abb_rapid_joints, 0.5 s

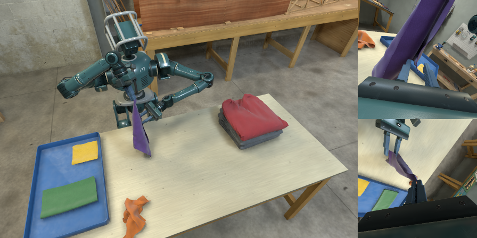R joints 115 26 -67 94 -84 101 -69, 452 -52 1260, 41 22 -88, 52 74 43, 2. L joints 85 49 -102 130 -21 -13 -61, 401 -29 1047, 36 -92 -14, -86 -39 34, 32. Torso joints 384. Base. Camera 1324 -112 1938, -67 23 -70, 33 94 0
T_ROB_R: MoveAbsJ [114.6,25.6,-66.6,94.0,-84.1,101.4,-69.1], vmax, fine, tool0;
T_ROB_R: g_MoveTo 2.4;
T_ROB_L: MoveAbsJ [84.7,49.5,-102.3,129.9,-20.7,-13.4,-60.6], vmax, fine, tool0;
T_ROB_L: g_MoveTo 32.3;
Set_torso [383.5];
Set_base [0.0,0.0,0.0];

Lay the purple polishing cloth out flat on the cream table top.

T_ROB_R: g_MoveTo 0.0;
T_ROB_L: MoveAbsJ [84.9,49.4,-102.6,130.2,-20.5,-14.3,-60.7], vmax, fine, tool0;
T_ROB_L: g_MoveTo 15.3;
Set_base [-0.1,0.1,0.0];
